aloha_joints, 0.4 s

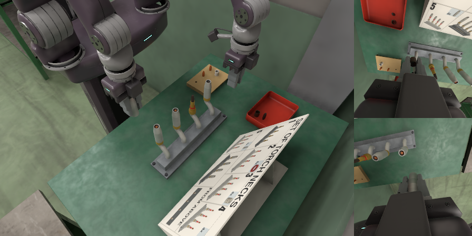R joints -5 3 25 123 0 30 5, 337 -165 1101, 0 0 -100, 0 -100 0, 25. L joints -9 33 12 94 1 42 8, 482 122 1074, -1 -1 -100, 0 -100 1, 17. Torso joints 836. Base. Camera 714 -365 1581, -43 42 -80, 74 67 -5
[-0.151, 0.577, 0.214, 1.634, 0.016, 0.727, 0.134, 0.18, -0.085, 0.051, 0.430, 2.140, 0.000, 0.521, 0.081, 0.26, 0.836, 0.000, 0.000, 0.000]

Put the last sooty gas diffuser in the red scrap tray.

[0.005, 0.824, 0.204, 1.412, 0.003, 0.704, -0.012, 0.10, -0.086, 0.049, 0.430, 2.141, -0.001, 0.523, 0.082, 0.14, 0.836, 0.000, 0.000, 0.000]
